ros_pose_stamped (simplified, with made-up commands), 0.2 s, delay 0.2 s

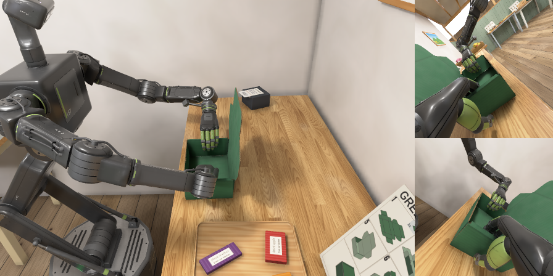R 566 -186 845, 0 29 -96, 1 96 29, 42, tips 15 18 125, 21 76 125, 4 75 125, -13 76 122, -28 78 110. L 569 66 845, 0 -29 -96, 1 96 -29, 41, tips 15 -19 124, 21 -75 125, 3 -75 125, -13 -76 121, -27 -78 109. Base. Camera 631 -943 1543, -5 84 -55, 100 3 -5
right_pose: {position: {x: 0.5659, y: -0.1863, z: 0.8449}, orientation: {x: -0.006, y: -0.989, z: -0.149, w: 0.000}}
right_gripper: {position: 0.0424}
right_thumb: {thumb_x: 0.0147, thumb_y: 0.0181, thumb_z: 0.1246}
right_index: {index_x: 0.0211, index_y: 0.0755, index_z: 0.1255}
right_middle: {middle_x: 0.0044, middle_y: 0.0753, middle_z: 0.1250}
right_ring: {ring_x: -0.0126, ring_y: 0.0756, ring_z: 0.1215}
right_little: {little_x: -0.0280, little_y: 0.0775, little_z: 0.1097}
left_pose: {position: {x: 0.5685, y: 0.0664, z: 0.8448}, orientation: {x: 0.004, y: 0.989, z: -0.148, w: 0.001}}
left_gripper: {position: 0.0414}
left_thumb: {thumb_x: 0.0152, thumb_y: -0.0188, thumb_z: 0.1240}
left_index: {index_x: 0.0207, index_y: -0.0751, index_z: 0.1253}
left_middle: {middle_x: 0.0035, middle_y: -0.0752, middle_z: 0.1247}
left_ring: {ring_x: -0.0128, ring_y: -0.0760, ring_z: 0.1215}
left_little: {little_x: -0.0275, little_y: -0.0775, little_z: 0.1094}
base: {forward: 0.0000, left: 0.0000, turn_left: 0.000}

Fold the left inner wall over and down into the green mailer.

right_pose: {position: {x: 0.5644, y: -0.1858, z: 0.8451}, orientation: {x: -0.006, y: -0.989, z: -0.148, w: 0.000}}
right_gripper: {position: 0.0406}
right_thumb: {thumb_x: 0.0146, thumb_y: 0.0211, thumb_z: 0.1246}
right_index: {index_x: 0.0211, index_y: 0.0731, index_z: 0.1255}
right_middle: {middle_x: 0.0044, middle_y: 0.0733, middle_z: 0.1250}
right_ring: {ring_x: -0.0127, ring_y: 0.0731, ring_z: 0.1215}
right_little: {little_x: -0.0280, little_y: 0.0761, little_z: 0.1097}
left_pose: {position: {x: 0.5686, y: 0.0666, z: 0.8449}, orientation: {x: 0.004, y: 0.989, z: -0.148, w: 0.001}}
left_gripper: {position: 0.0400}
left_thumb: {thumb_x: 0.0153, thumb_y: -0.0208, thumb_z: 0.1240}
left_index: {index_x: 0.0207, index_y: -0.0726, index_z: 0.1253}
left_middle: {middle_x: 0.0040, middle_y: -0.0732, middle_z: 0.1247}
left_ring: {ring_x: -0.0127, ring_y: -0.0735, ring_z: 0.1215}
left_little: {little_x: -0.0275, little_y: -0.0755, little_z: 0.1094}
